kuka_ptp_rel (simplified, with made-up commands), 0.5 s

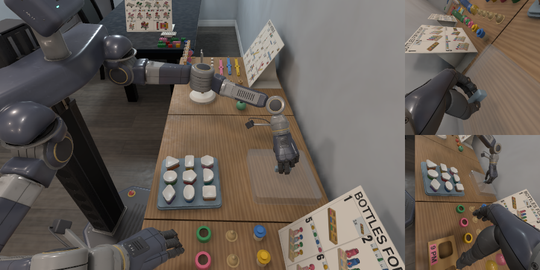R joints 84 78 -62 94 109 -94 -47, 400 -361 212, 0 0 -100, 50 86 0, 96, tips 15 -12 123, 21 106 124, 4 106 125, -13 107 122, -28 104 102. L joints 10 82 -86 23 118 -58 -84, 722 85 72, 28 2 -96, -19 98 -4, 10, tips 16 -32 124, 24 -58 125, 6 -57 125, -10 -40 61, -21 -39 55. Torso joints 487. Camera 564 -514 759, -17 71 -68, 97 22 -2

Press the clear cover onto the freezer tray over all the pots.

L: PTP_REL {A1 7.56, A2 4.02, A3 -1.04, A4 16.88, A5 -3.99, A6 0.84, A7 12.24}
L: GRIP(0.0)
L: SET_thumb({thumb_x -0.7, thumb_y -1.1, thumb_z -0.4})
L: SET_ring({ring_x 0.1, ring_y -1.2, ring_z -2.9})
L: SET_little({little_x -0.8, little_y -1.5, little_z -3.2})
